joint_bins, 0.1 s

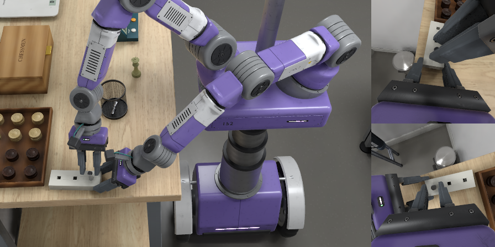R joints 61 15 0 120 45 17 81, 294 -515 68, 43 -5 -90, -13 -99 0, 28. L joints -59 90 -4 55 62 23 90, 301 -491 21, -5 -74 -67, -100 7 0, 49. Torso joints 291. Camera 1017 -335 1251, -59 6 -81, 6 100 3

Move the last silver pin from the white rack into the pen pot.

130 131 131 127 132 126 124 77 128 128 128 128 128 128 128 107 128
